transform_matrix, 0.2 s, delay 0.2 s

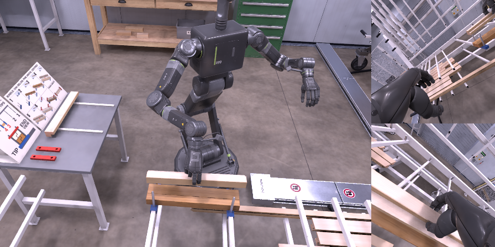R 582 -438 271, 0 0 -100, 87 -50 0, 28, tips 14 25 124, 24 68 125, 6 68 126, -10 43 56, -22 42 51. L 434 313 349, 31 -14 -94, -84 42 -34, 60, tips 15 -9 124, 21 -84 125, 4 -84 125, -12 -85 122, -27 -87 109. Base. Camera 1237 -839 1261, -67 34 -66, 44 90 2
right matrix: 0.496 0.868 0.000 0.582 0.868 -0.496 0.004 -0.438 0.003 -0.002 -1.000 0.271; gripper: 0.028; thumb: 0.014 0.025 0.124; index: 0.024 0.068 0.125; middle: 0.006 0.068 0.126; ring: -0.010 0.043 0.056; little: -0.022 0.042 0.051
left matrix: -0.437 -0.843 0.312 0.434 -0.899 0.415 -0.138 0.313 -0.013 -0.341 -0.940 0.349; gripper: 0.060; thumb: 0.015 -0.009 0.124; index: 0.021 -0.084 0.125; middle: 0.004 -0.084 0.125; ring: -0.012 -0.085 0.122; little: -0.027 -0.087 0.109
base: 0.000 0.000 0.000

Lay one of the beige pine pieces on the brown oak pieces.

right matrix: 0.496 0.868 -0.009 0.579 0.868 -0.496 0.002 -0.446 -0.003 -0.009 -1.000 0.221; gripper: 0.013; thumb: 0.016 0.057 0.112; index: 0.022 0.052 0.120; middle: 0.005 0.052 0.119; little: -0.021 0.041 0.051
left matrix: -0.437 -0.843 0.314 0.434 -0.899 0.415 -0.138 0.313 -0.014 -0.342 -0.939 0.349
